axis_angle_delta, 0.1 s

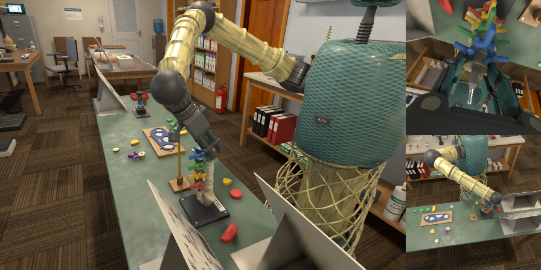R 693 -93 980, -55 12 -83, -21 -98 0, 42. Base. Camera 1103 365 1316, -57 -70 -44, -78 62 3

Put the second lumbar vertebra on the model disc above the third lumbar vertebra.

position: 0.0 0.0 0.0; rotation: -0.01 -1.00 -0.09 0.2; gripper: 3.2
base: 0.0 0.0 0.0
